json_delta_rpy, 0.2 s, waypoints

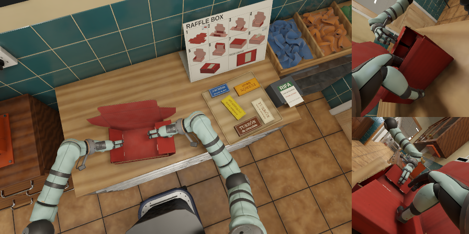R 466 -107 99, 11 47 -88, 19 86 48, 53, tips 14 7 99, 18 73 105, 3 72 106. L 506 90 39, 18 -23 -96, 16 97 -20, 51, tips 13 -7 104, 18 -70 105, 4 -72 105. Base. Camera 256 -111 1010, 28 -10 -95, -33 -94 1

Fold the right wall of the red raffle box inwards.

{"right": {"position": {"x": 0.4, "y": 7.2, "z": -16.5}, "rotation": {"roll": 1.3, "pitch": -0.1, "yaw": 0.0}, "grip": 0.86, "thumb": {"thumb_x": 1.9, "thumb_y": -16.7, "thumb_z": 0.4}, "index": {"index_x": -0.4, "index_y": 0.7, "index_z": -0.6}, "middle": {"middle_x": 0.0, "middle_y": -0.1, "middle_z": 0.0}}, "left": {"position": {"x": 1.8, "y": 0.7, "z": -1.5}, "rotation": {"roll": -0.1, "pitch": 0.2, "yaw": 0.0}, "grip": 0.62, "thumb": {"thumb_x": 0.5, "thumb_y": 0.7, "thumb_z": -0.6}, "index": {"index_x": 0.0, "index_y": 1.8, "index_z": 0.0}, "middle": {"middle_x": -0.1, "middle_y": -0.3, "middle_z": 0.2}}}
